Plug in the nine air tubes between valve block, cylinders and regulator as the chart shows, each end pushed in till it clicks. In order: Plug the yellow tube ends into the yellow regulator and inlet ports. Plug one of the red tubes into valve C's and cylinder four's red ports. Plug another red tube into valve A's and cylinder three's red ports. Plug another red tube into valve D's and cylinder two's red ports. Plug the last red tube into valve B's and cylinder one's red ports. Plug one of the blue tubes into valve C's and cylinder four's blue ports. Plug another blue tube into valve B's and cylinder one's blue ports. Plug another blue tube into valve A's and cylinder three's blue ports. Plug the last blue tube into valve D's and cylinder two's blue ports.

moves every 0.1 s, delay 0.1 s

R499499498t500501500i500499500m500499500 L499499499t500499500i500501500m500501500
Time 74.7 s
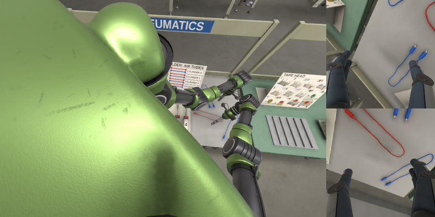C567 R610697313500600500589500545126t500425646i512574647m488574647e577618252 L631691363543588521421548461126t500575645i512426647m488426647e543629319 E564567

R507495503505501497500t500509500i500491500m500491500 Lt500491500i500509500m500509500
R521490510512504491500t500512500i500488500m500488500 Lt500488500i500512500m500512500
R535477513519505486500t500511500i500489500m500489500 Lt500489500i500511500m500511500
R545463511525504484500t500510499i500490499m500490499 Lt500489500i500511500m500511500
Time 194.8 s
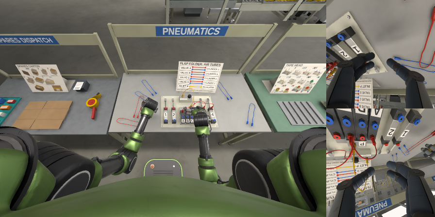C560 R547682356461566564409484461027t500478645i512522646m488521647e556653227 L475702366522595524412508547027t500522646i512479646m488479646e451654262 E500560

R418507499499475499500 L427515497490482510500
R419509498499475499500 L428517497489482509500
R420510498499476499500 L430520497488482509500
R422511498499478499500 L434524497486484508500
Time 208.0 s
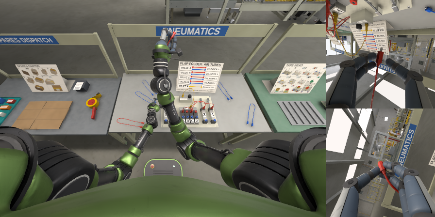C560 R510565383533488594539592498000t500492643i512514647m488503644e534647278 L499683378556521580418500557022t500520645i512481647m488481646e446655246 E500560

Li500499500m500499500
L500499498i500499500
L499499497
L496496492499499501500
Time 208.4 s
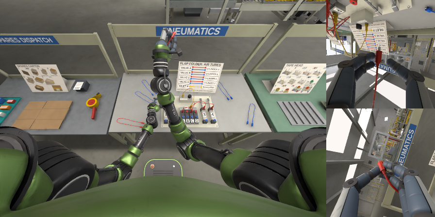C560 R510565383533488594539592498000t500492643i512514647m488503644e534647278 L499683378556521580418500557026t500522645i512479647m488479647e446655246 E500560

L493493488498498503500
L492490487495496506500
L494488490492495510500
L496488493488495511500
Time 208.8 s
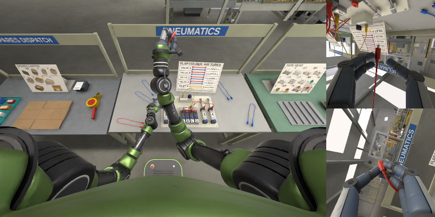C560 R510565383533488594539592498000t500492643i512514647m488503644e534647278 L497682375553525581417498555026t500522645i512479647m488479647e445655243 E500560

L499488495485496512500
L500488496482498511500
L500487497481501511500
L500487497480504509500
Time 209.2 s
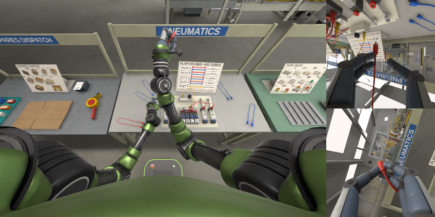C560 R510565383533488594539592498000t500492643i512514647m488503644e534647278 L495678373544545578414496551026t500522645i512479647m488479647e445655245 E500560

L500486498481506508500
L500490498486505506500
L500493498492503504500
hold
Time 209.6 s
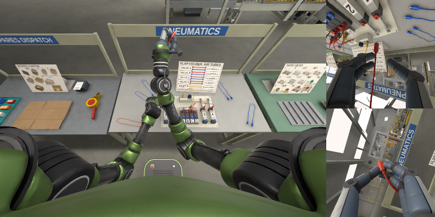C560 R510565383533488594539592498000t500492643i512514647m488503644e534647278 L495674372543564563417499556026t500522645i512479647m488479647e448655251 E500560

hold
hold
hold
hold
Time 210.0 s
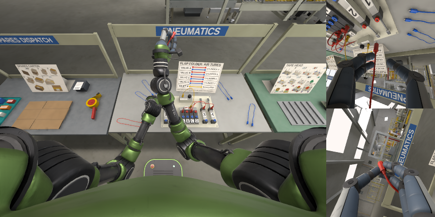C560 R510565383533488594539592498000t500492643i512514647m488503644e534647278 L495674372542567561418500557026t500522645i512479647m488479647e449655252 E500560

hold
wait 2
L507512499507504495500
L513525499513508491500
L517530501513508491500
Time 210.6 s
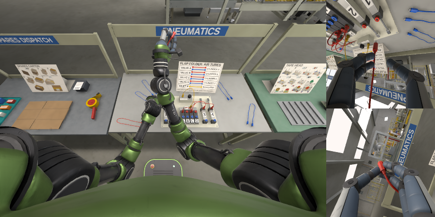C560 R510565383533488594539592498000t500492643i512514647m488503644e534647278 L496674372544565562418500558026t500522645i512479647m488479647e449655251 E500560

L515522504509506494500
L511512505
L506507504
hold
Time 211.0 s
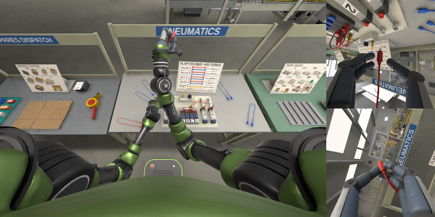C560 R510565383533488594539592498000t500492643i512514647m488503644e534647278 L501683374553554565423499564026t500522645i512479647m488479647e447655248 E500560

hold
L501499499
hold
hold
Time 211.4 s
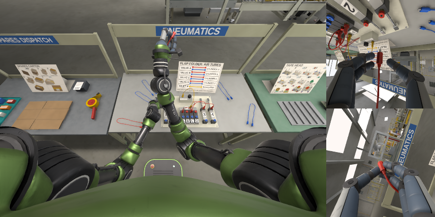C560 R510565383533488594539592498000t500492643i512514647m488503644e534647278 L501684374554553565423499564026t500522645i512479647m488479647e447655249 E500560

L501499498500500499500
L502499497499500499500t500496500i500505500m500504500
Lm500505500
L501499497t500496500i500505500
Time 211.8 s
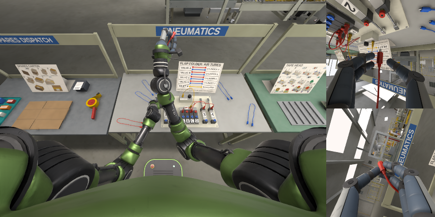C560 R510565383533488594539592498000t500492643i512514647m488503644e534647278 L502683374554553565423500564025t500522645i512479647m488480647e447655249 E500560

Lt500496500i500506500m500505500
Lt500496500i500505500m500505500
Lt500496500i500506500m500505500
Lt500496500i500506500m500505500
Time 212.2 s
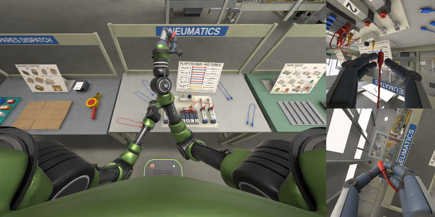C560 R510565383533488594539592498000t500492643i512514647m488503644e534647278 L502683374554554565423500564014t500517645i512486647m488485647e447655249 E500560

Lt500496500i500506500m500505500
Lt500501500i500501499m500505500
Lt500501500i500500499m500503500
Lt500493497i500507497m500504498
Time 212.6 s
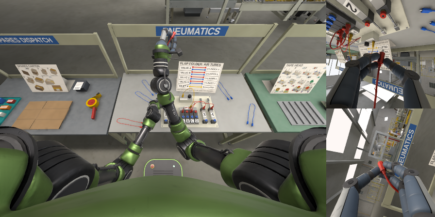C560 R510565383533488594539592498000t500492643i512514647m488503644e534647278 L502683374554554565423500564008t500515646i512489648m488490647e447655249 E500560

Lt500485494i500512496m500507496
Lm500507496
Li500511496m500507497
Lt500490496
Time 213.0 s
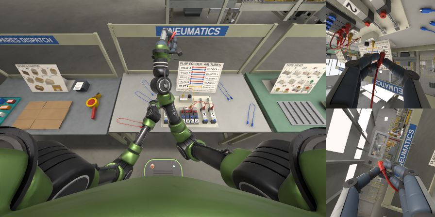C560 R510565383533488594539592498000t500492643i512514647m488503644e534647278 L502683374554554565423500564004t500512645i512490647m488492646e447655249 E500560

hold
hold
R512513499495499510500 L501496504494498500500
R524529500489498521500 L501493509488495500500
R536543501483498530500 L503490513483493500500
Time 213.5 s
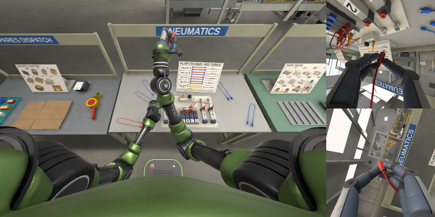C560 R510566383533490594537593497000t500492643i512514647m488503644e534647278 L502683374554555564423501564004t500512644i512490647m488492646e448655249 E500560

R540549502480498534500 L503490514481494500500t500489495i500512495m500508496
R543551502478499535500 L504490514479495500500t500487494i500513494m500509496
R543553502476501535500 L503491514478497500500t500486493i500514493m500511495
R543554502475502534500 L503491513477498500500t500485493i500515493
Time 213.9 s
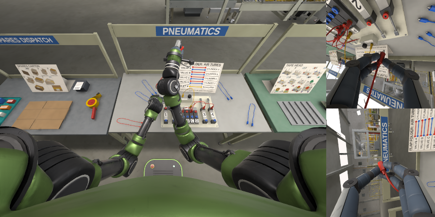C560 R523583384528523593500597477000t500492643i512514647m488503644e538649276 L502681379550567555418514556003t500512644i512490647m488492646e453654261 E500560

R543554503474504533500 L503492513476500500500
R544554503473505532500 L503492512476501500500
R544554503472506530500 L504493512476502501500
R544554503470506529500 L504494511476503501500
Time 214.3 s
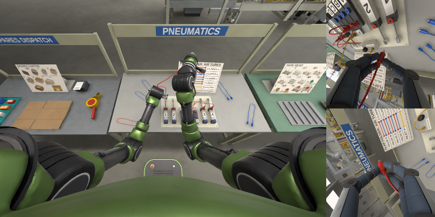C560 R538603385514559580462578450000t500492643i512514647m488503644e544649278 L504678383549580535418530549003t500511644i512490647m488492646e459649277 E500560

R543554503469506528500 L504494510476503501500
R542551504468507527500 L504495508477503501500
R540549504468506525500 L506497507478503501500
R537545504467506524500 L514503506484502501500
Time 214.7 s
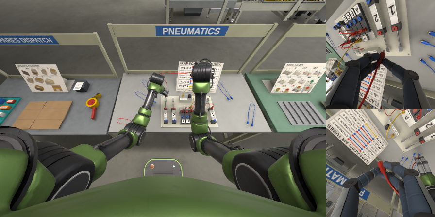C560 R553623386493585553437537432000t500492643i512514647m488503644e552646286 L505677386549587509419542541003t500511644i512490647m488492646e463639294 E500560

R535542503466505523500 L524509504490502501500
R531539502465505523500 L531518496497501501500
R528536501465504522500 L531524489
R524533501465503521500 L529529483
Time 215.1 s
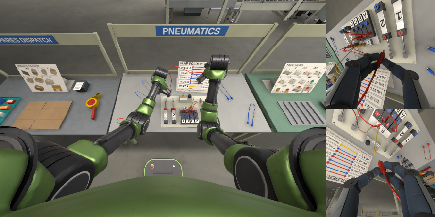C560 R565640387469594516428488431000t500492643i512514647m488503644e562639298 L512680388548587494420547536003t500511644i512490647m488492646e468631303 E500560

R522532499467503518500 L525530482502500499500
R523543495477503512500 L519527484505499498500
R524558490489503506500 L512523488510499498500
R519569483 L506517490516498497500
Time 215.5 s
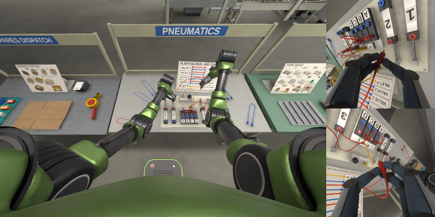C560 R573652387448584482433448447000t500492643i512514647m488503644e571629309 L521690382549587496420546537003t500511644i512490647m488492646e471633299 E500560

R511572476503500499500 L503512491520498497500
R502573470504499498500 L501510490523499496500
R495572468507498498500 L501511491524499496500
R492565472515498497500 L500513492524500496500
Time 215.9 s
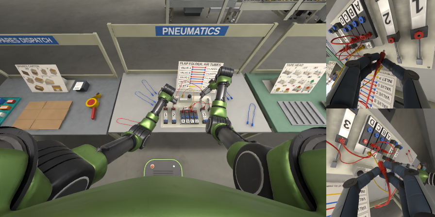C560 R578677380447583482434446448000t500492643i512514647m488503644e571637299 L523696380551585515420540545003t500511644i512490647m488492646e468642287 E500560

R492556477524498495500 L500515493523500495500
R495542483528499494500 L499514493520501495500
R496529487525500494500 L499512493516502496500
R498516493518501496500 L498507495511501497500
